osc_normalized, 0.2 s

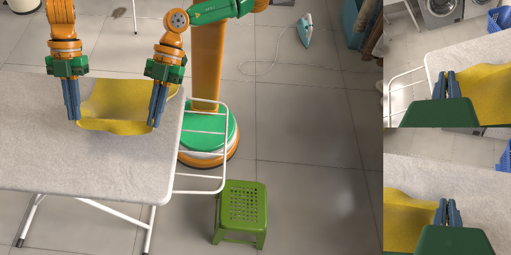R 554 -278 991, 57 4 -82, 7 -100 1, 3. L 556 -87 993, 71 -17 -69, -24 -97 -1, 3. Camera 943 49 1574, -55 -7 -84, -11 99 -1

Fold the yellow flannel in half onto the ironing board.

[-0.027, 0.004, 0.249, 0.000, 0.000, 0.000, 0.98, -0.034, 0.002, 0.248, 0.020, 0.046, 0.022, 1.00]
